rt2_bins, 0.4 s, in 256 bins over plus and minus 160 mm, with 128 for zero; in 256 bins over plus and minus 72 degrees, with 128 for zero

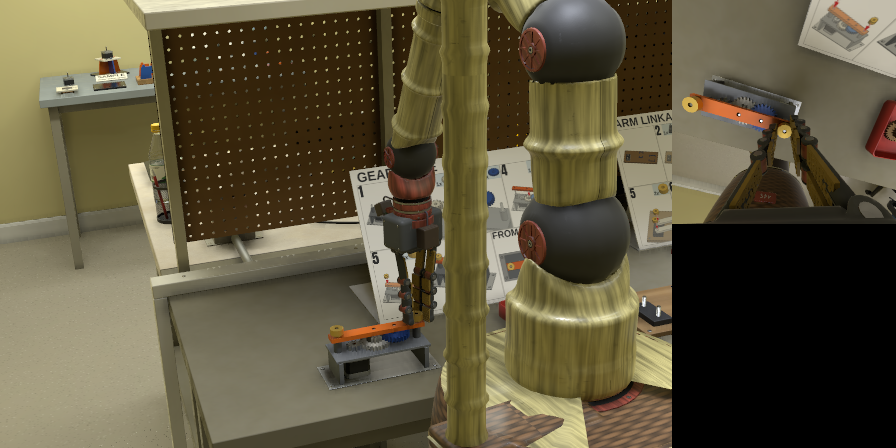R 452 -14 97, -1 0 -100, 20 -98 0, 20. Base. Camera -763 663 783, 86 -38 -35, -42 -91 -5

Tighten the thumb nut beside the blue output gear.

0 128 128 130 128 128 128 186 128 128 128
